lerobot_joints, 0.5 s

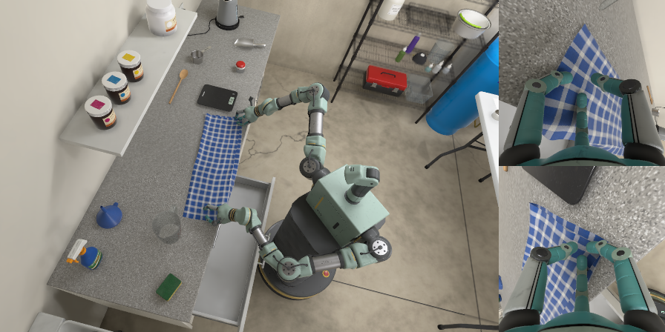R joints 57 136 -104 106 72 -10 -135, 91 -768 930, 46 -49 -74, -51 54 -67, 16, tips 0 -16 147, 14 8 146, -14 8 147. L joints 77 -15 -90 75 53 -58 -113, 513 -346 933, 47 -66 -59, 34 -48 81, 34, tips 0 25 147, 23 -12 147, -21 -12 146. Torso joints 333. Camera 765 154 2348, -34 -38 -86, -84 53 10
{"right_j1.pos": 56.6, "right_j2.pos": 136.0, "right_j3.pos": -103.9, "right_j4.pos": 106.2, "right_j5.pos": 72.1, "right_j6.pos": -9.9, "right_j7.pos": -135.2, "right_grip.pos": 11, "right_thumb_x.pos": 0.0, "right_thumb_y.pos": -16.0, "right_thumb_z.pos": 146.6, "right_index_x.pos": 14.1, "right_index_y.pos": 8.2, "right_index_z.pos": 146.4, "right_middle_x.pos": -13.7, "right_middle_y.pos": 8.0, "right_middle_z.pos": 146.6, "left_j1.pos": 77.0, "left_j2.pos": -15.5, "left_j3.pos": -90.1, "left_j4.pos": 75.5, "left_j5.pos": 53.0, "left_j6.pos": -57.9, "left_j7.pos": -113.4, "left_grip.pos": 24, "left_thumb_x.pos": 0.0, "left_thumb_y.pos": 24.6, "left_thumb_z.pos": 146.8, "left_index_x.pos": 22.7, "left_index_y.pos": -11.5, "left_index_z.pos": 147.3, "left_middle_x.pos": -21.1, "left_middle_y.pos": -12.2, "left_middle_z.pos": 146.4, "t1.pos": 333.3}

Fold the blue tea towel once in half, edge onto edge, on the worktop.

{"right_j1.pos": 56.7, "right_j2.pos": 135.9, "right_j3.pos": -104.0, "right_j4.pos": 106.1, "right_j5.pos": 72.1, "right_j6.pos": -9.9, "right_j7.pos": -135.2, "right_grip.pos": 12, "right_thumb_x.pos": 0.0, "right_thumb_y.pos": -15.9, "right_thumb_z.pos": 146.6, "right_index_x.pos": 13.8, "right_index_y.pos": 8.8, "right_index_z.pos": 147.0, "right_middle_x.pos": -13.9, "right_middle_y.pos": 9.0, "right_middle_z.pos": 146.8, "left_j1.pos": 76.7, "left_j2.pos": -14.9, "left_j3.pos": -90.2, "left_j4.pos": 76.9, "left_j5.pos": 52.8, "left_j6.pos": -58.7, "left_j7.pos": -112.4, "left_grip.pos": 25, "left_thumb_x.pos": 0.0, "left_thumb_y.pos": 24.7, "left_thumb_z.pos": 146.8, "left_index_x.pos": 21.4, "left_index_y.pos": -16.8, "left_index_z.pos": 147.3, "left_middle_x.pos": -21.5, "left_middle_y.pos": -13.7, "left_middle_z.pos": 147.7, "t1.pos": 333.2}
